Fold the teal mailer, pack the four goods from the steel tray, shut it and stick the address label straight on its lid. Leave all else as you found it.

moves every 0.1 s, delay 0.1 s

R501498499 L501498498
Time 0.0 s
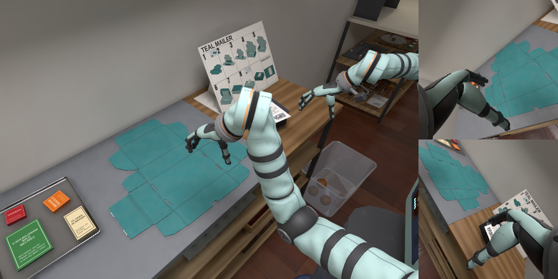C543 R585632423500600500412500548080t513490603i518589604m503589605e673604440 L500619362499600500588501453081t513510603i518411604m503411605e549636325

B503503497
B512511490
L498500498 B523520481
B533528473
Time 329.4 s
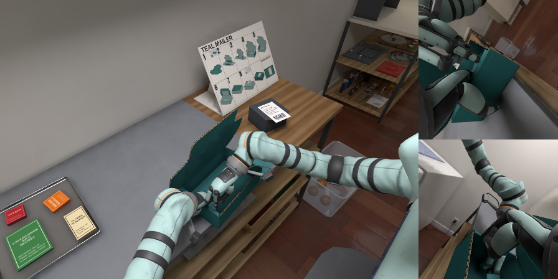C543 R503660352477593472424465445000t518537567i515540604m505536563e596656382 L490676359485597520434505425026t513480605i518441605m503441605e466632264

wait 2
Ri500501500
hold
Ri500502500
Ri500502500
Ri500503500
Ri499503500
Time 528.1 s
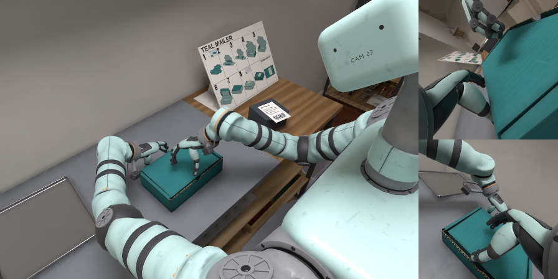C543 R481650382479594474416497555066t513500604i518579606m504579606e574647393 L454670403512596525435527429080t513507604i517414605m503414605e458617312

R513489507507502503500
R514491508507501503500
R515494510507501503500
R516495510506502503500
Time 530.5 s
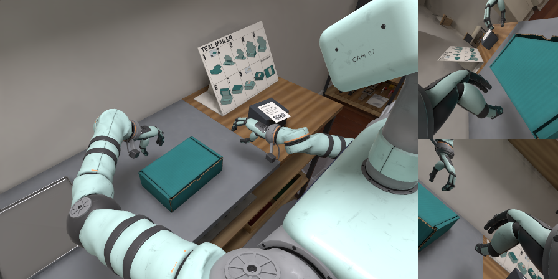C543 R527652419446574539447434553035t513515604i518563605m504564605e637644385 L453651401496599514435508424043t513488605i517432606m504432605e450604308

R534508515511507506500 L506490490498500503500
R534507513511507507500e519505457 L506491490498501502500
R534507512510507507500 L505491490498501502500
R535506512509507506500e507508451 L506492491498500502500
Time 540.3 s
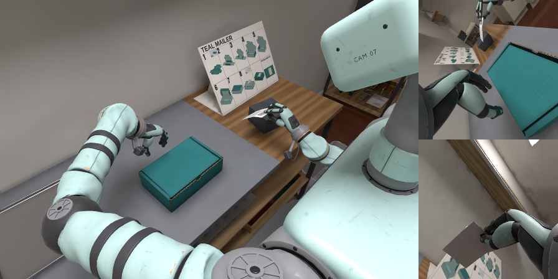C543 R545639430437530571480405522000t512535603i518542605m502542604e639653355 L457646395490599509434501425044t513488605i517432606m504432605e446598303

R480498487
hold
hold
hold
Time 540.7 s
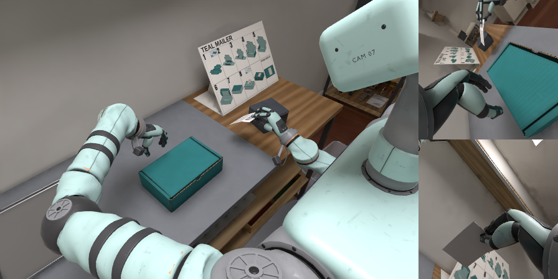C543 R537639426435531569479405523000t513535603i518542605m503543604e634656353 L457646395491599510434501425044t513488605i517432606m504432605e446598303

hold
hold
hold
R501499500
hold
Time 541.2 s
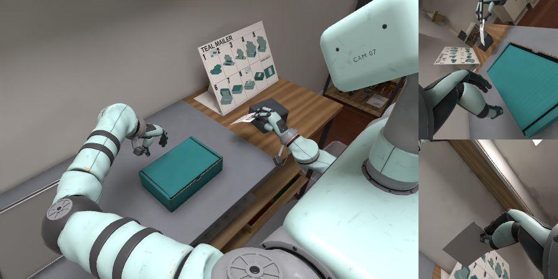C543 R538639426435531569479405524000t513535603i518542605m503543604e634656353 L457646395491599509434501425044t513488605i517432606m504432605e446598303

hold
hold
R493498495500499500500
R485498491
R481498488500499500500
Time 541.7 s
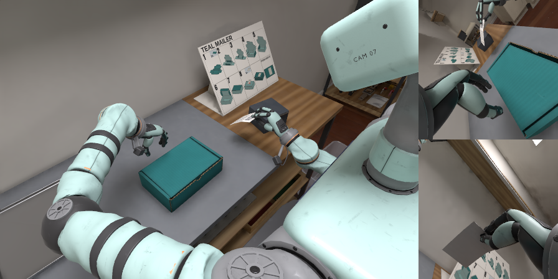C543 R536639425435531569479405523000t513535603i518542605m503543604e632657352 L457646395490599509434501425044t513488605i517432606m504432605e446598303

R479497487500498501500
R478498486
R477498486499499500500t503521490i498482490
R475498485499498500500e482506501
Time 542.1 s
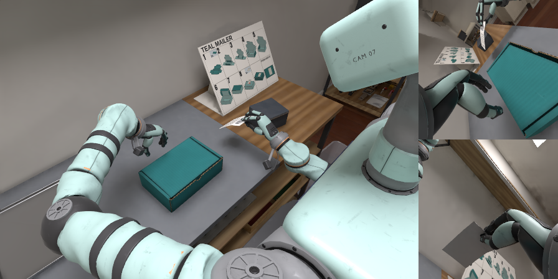C543 R526638419433531568479405523000t513535603i518542605m503543604e623660349 L457646395490599509434501425044t513488605i517432606m504432605e446598303

R474498484e488504512
R475498484499498500500e487504513
R474498483e486503512
R474499482499498500500e485503512
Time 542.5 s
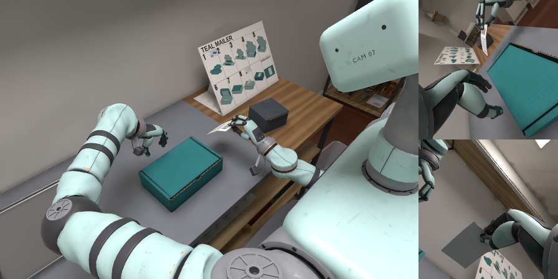C543 R514638413432532566479405524000t512535603i518541605m503543604e617662354 L457647395490599509434501425044t513488605i517432606m504432605e446598303

R474500482500497501500e484502513
R474501482e483502516
R474501483499499500500e481501518
R474501483e480500518
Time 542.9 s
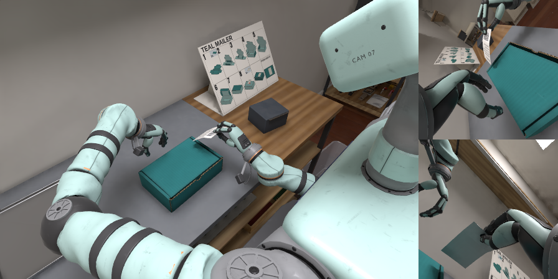C543 R502639405430532564479405524000t512535603i518541605m503543604e609663360 L457646395490599510434501425044t513488605i517432606m504432605e446598303

R475501482e479499517
R476502483e478499514
R477502484e478499511
R479502485e479498508
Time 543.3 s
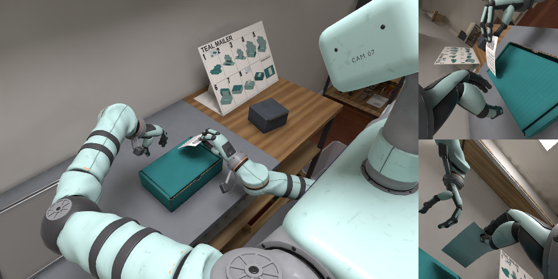C543 R491640398430532564479405525000t512535603i518541605m503543604e599662366 L457646395490599509434501425044t513488605i517432606m504432605e446598303

R481503485
R483503486
R484502488
R491500493
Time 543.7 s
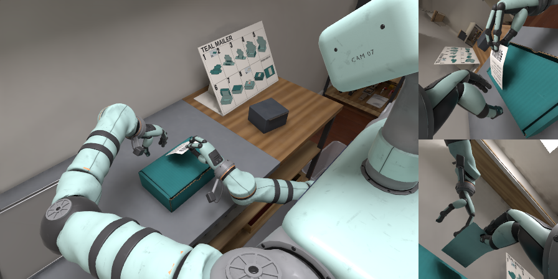C543 R482642391430532564479405525000t512535603i518541605m503543604e591662364 L457646395491599510434501425044t513488605i517432606m504432605e446598303

hold
hold
hold
R501499500
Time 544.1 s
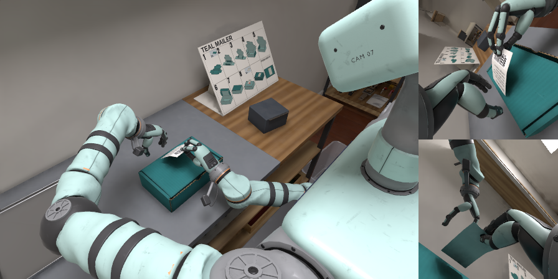C543 R481642390430532563479405525000t512535603i518541605m503543604e590662364 L457646395491599510434501425044t513488605i517432606m504432605e446598303

hold
R501501501
R501503501501501500500
R501504501
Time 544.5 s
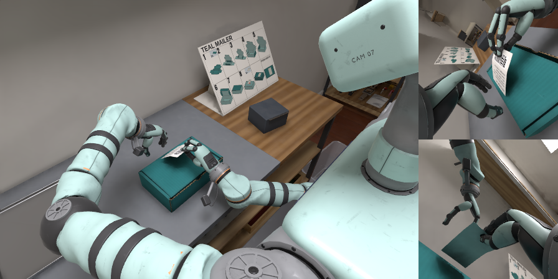C543 R481643391430532564479405524000t512535603i518541605m503543604e590662364 L457646395491599510434501425044t513488605i517432606m504432605e446598303

R501504500500501500500
R501505500
R501506499
R502505498
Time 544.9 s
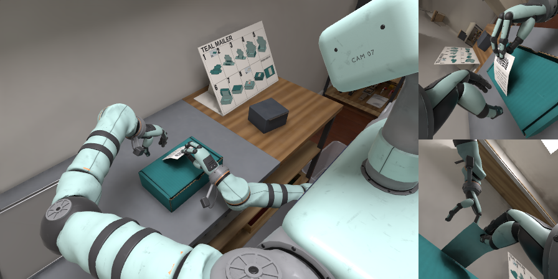C543 R481646391431532565479405525000t512535603i518541605m503543604e590662364 L457646395491599510434501425044t513488605i517432606m504432605e446598303

R503503498499500499500
R505503496
R506503495
R506503495
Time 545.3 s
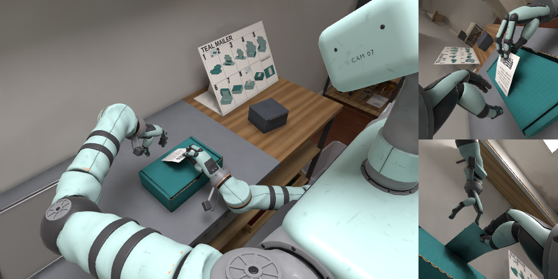C543 R482648389431533564478406525000t512535603i518541605m503543604e592662363 L457646395491599510434501425044t513488605i517432606m504432605e446598303

R505504496499500499500
R505505496
R505505497499500499500
R504505497
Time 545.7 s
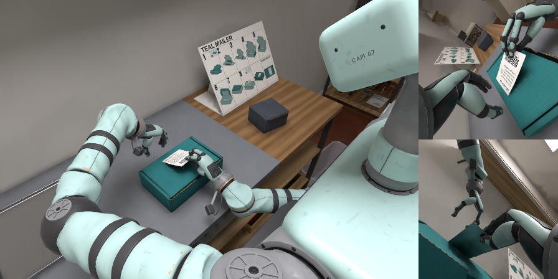C543 R484651388432535564477406527000t512535603i518541605m503543604e594663361 L457646395491599510434501425044t513488605i517432606m504432605e446598303

R503505497499500499500
R503506498
R503506498499500499500m502492496
R502505498
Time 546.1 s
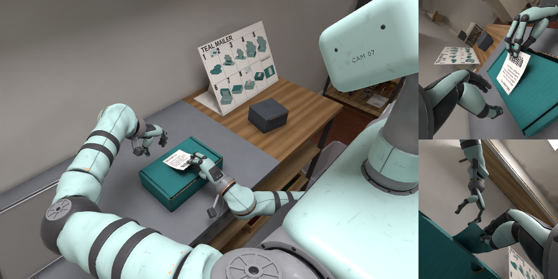C543 R485654387432537563475407528000t512535603i518541605m503543605e595663360 L457646395491599510434501425044t513488605i517432606m504432605e446598303

R502504498499500499500
R502503499
R502503499
hold
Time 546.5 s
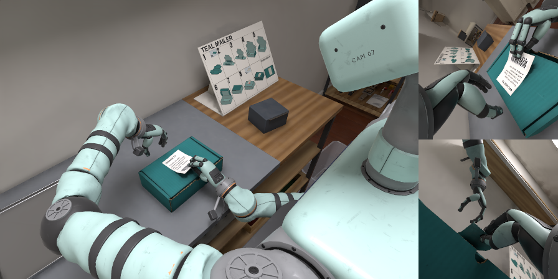C543 R486656387432538563475408529000t513535603i518541605m506543605e596663360 L457646395491599510434501425044t513488605i517432606m504432605e446598303

hold
hold
R500499500500501500500
hold
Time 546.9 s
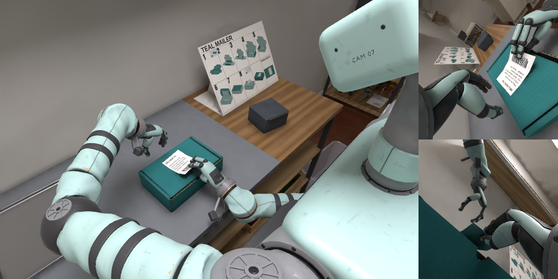C543 R485656387433538563475408529000t513535603i518541605m506543605e596663360 L457646395491599510434501425044t513488605i517432606m504432605e446598303

R499498499500502500500t504522489i498483491m498491494
R499498499500503500500
R499499499500503500500
R498499499500502500500
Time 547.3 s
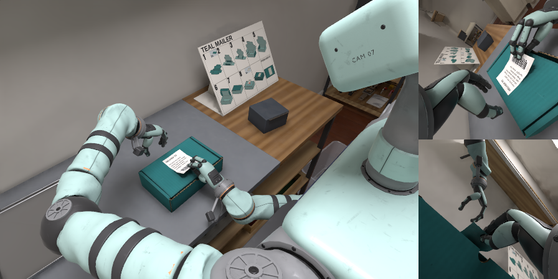C543 R485656387435538566476408530000t512535603i518541605m503543604e594663358 L457646395491599510434501425044t513488605i517432606m504432605e446598303

R498499499500502500500
R499499499500502500500
R499498499500502500500
R499498499
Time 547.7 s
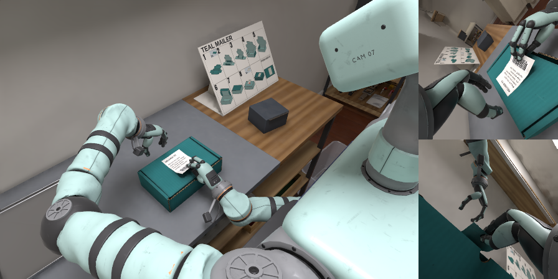C543 R484656386437538568476408530000t512535603i517541605m503543604e592663356 L457646395491599510434501425044t513488605i517432606m504432605e446598303

R499499499500501500500
hold
R501498500
hold
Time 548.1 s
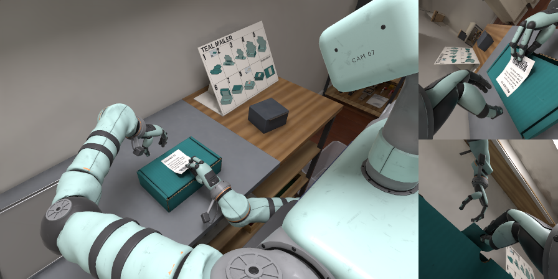C543 R483656386438538568477408531000t512535603i517541605m503543604e591663356 L457646395491599510434501425044t513488605i517432606m504432605e446598303

hold
L505501502500500499500
L510503505499501498500
L513504506498502498500
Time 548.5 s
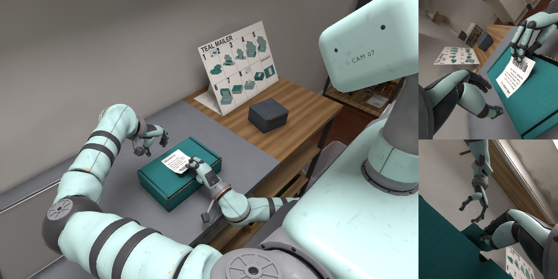C543 R483656386438538568477408531000t512535603i517541605m503543604e591663356 L459648396492599509434502425044t513488605i517432606m504432605e447599305

L513506506499502498500
L513507505499502497500
L512508504498502497500
Rt506522490m501492495 L511509504498502497500
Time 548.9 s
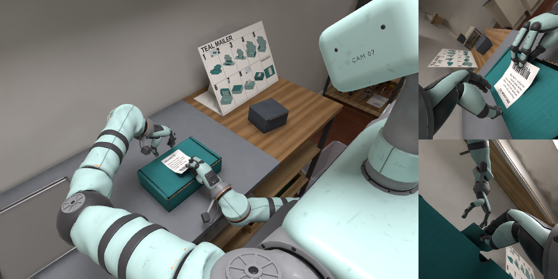C543 R483656386438538568477408531000t512535603i517541605m503543604e591663356 L464651398497600506432503427044t513488605i517432606m504432605e450601309

L511509503499502497500
L511510502
L510511502
L508510502
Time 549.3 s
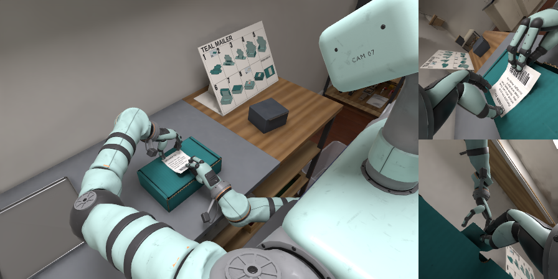C543 R484656387438538568477408531000t513535604i518541605m504543604e591663356 L468656400500600505430504428044t513488605i517432606m504432605e452605311

L507508501
L505504499
hold
hold
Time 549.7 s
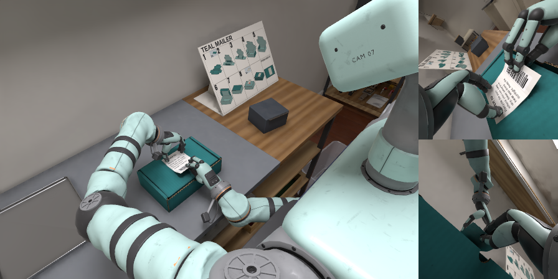C543 R484656386438538568477408531000t513535604i518541605m504543604e591663356 L470659400500600506430504428044t513488605i517432606m504432605e453606312

hold
L500500500
L500502500
L501503500
L501502499
